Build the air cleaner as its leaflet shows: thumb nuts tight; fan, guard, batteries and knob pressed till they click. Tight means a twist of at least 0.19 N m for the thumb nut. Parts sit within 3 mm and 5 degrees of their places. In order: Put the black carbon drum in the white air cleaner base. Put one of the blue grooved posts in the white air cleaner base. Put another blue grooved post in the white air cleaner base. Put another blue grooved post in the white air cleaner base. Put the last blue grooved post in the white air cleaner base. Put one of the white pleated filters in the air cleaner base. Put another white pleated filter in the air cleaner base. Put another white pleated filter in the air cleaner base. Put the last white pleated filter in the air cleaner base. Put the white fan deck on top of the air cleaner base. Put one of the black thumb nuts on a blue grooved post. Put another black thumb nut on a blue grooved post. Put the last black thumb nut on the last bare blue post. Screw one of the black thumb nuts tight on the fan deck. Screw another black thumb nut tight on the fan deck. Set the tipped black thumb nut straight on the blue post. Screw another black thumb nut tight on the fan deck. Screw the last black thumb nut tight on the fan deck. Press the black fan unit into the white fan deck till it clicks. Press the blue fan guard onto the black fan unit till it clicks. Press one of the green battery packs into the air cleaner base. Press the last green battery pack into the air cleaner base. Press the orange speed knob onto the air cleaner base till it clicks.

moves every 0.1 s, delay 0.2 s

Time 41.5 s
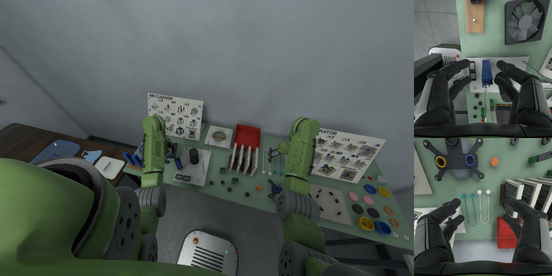C552 R592671342500600500404500528078t518453646i518547647m482547647r482453647e564625272 L434679354501600499525501597046t518531646i518469647m482469647r482531646e446628279 E516552

L447501501501501501500
L452501501
L464501500501501501500
L475500500
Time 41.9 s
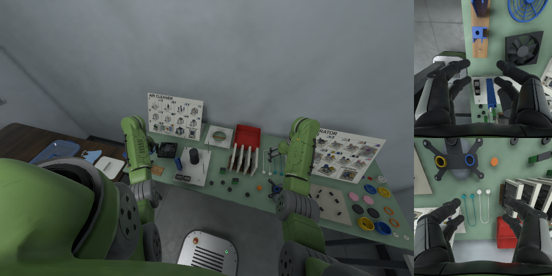C552 R592671342500600500404500528078t518453646i518547647m482547647r482453647e564625272 L412680354501600499526500597046t518531646i518469647m482469647r482531646e439627283 E516552

L486500499
L493499499500500501500
L498499499
hold
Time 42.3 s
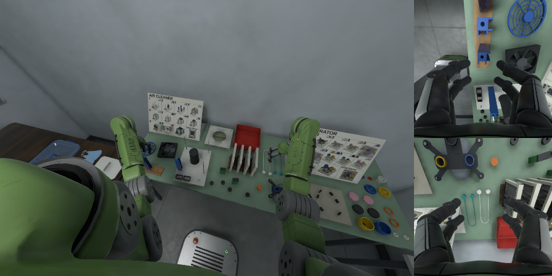C552 R592671342500600500404500528078t518453646i518547647m482547647r482453647e565625272 L405680355501600500526500596046t518531646i518469647m482469647r482531646e436626285 E516552

hold
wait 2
L501499499
hold
hold
